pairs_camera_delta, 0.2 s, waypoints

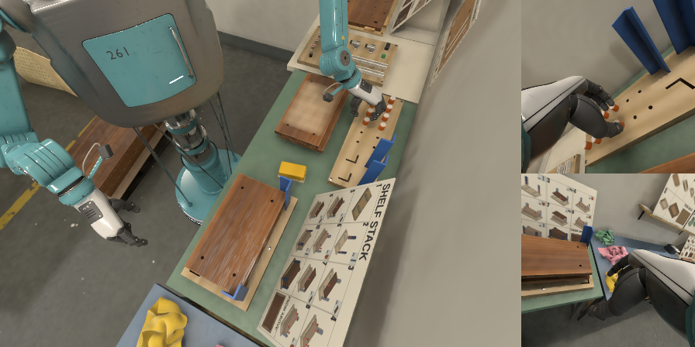R -284 122 617, 28 33 90, 40 81 -42, 47, tips 16 4 125, 16 89 125, 6 44 74. L 341 -193 865, 22 42 88, -92 -21 33, 36, tips 16 -21 125, 24 -72 125, 6 -73 125. Base. Camera 808, -6 -45 -89

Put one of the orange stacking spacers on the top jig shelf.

R: position x=+0 y=+0 z=+0 grip=-1 thumb thumb_x=+0 thumb_y=+0 thumb_z=+0 index index_x=+1 index_y=+0 index_z=+0 middle middle_x=+0 middle_y=+0 middle_z=+0 | L: position x=+28 y=-10 z=+21 rotation rx=-0.2 ry=-0.2 rz=-3.8 grip=-1 thumb thumb_x=+0 thumb_y=+0 thumb_z=+0 index index_x=+1 index_y=+0 index_z=+0 middle middle_x=+0 middle_y=+1 middle_z=+0 | base forward=+0 left=+0 turn_left=+0.0
